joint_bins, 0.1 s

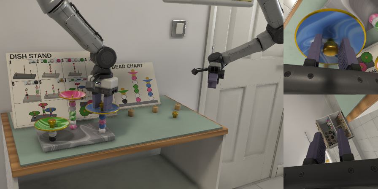R joints 3 52 -59 106 100 -71 -22, 127 -188 970, -64 63 -44, 31 -31 -90, 26. L joints -11 81 -80 126 -1 -44 -145, 29 396 958, 0 0 -100, 81 58 0, 33. Torso joints 775. Base. Camera -898 745 1304, 84 -46 -29, -46 -88 5

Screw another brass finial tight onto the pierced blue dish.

128 128 128 128 128 128 128 69 123 128 133 128 129 128 166 88 128 128 128 128
